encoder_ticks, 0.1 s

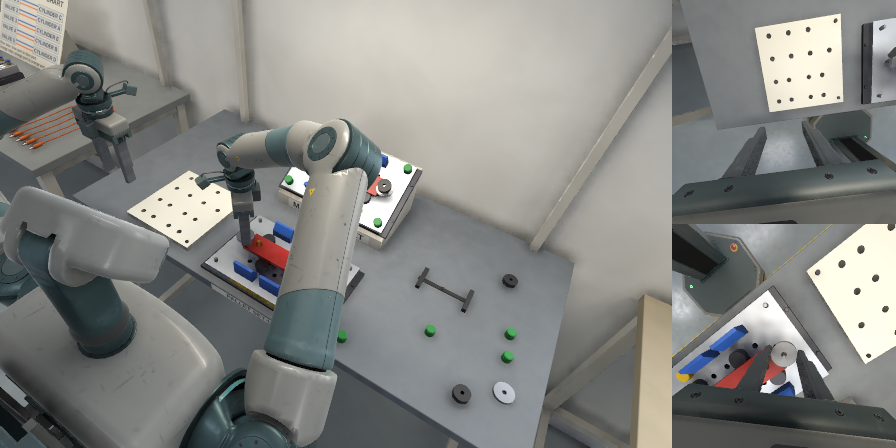R joints 123 -13 -120 89 -52 59 127, 499 180 70, 1 0 -100, 71 71 0, 47. L joints 104 84 -76 121 106 -113 40, 399 493 185, 0 0 -100, 0 -100 0, 66. Torso joints 624. Base. Camera -45 -347 867, 64 31 -71, 52 -85 9
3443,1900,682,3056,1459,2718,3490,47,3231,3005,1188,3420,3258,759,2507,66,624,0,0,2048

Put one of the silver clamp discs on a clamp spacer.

3439,1898,679,3057,1457,2715,3492,37,3231,3004,1188,3420,3258,759,2507,66,623,0,0,2048
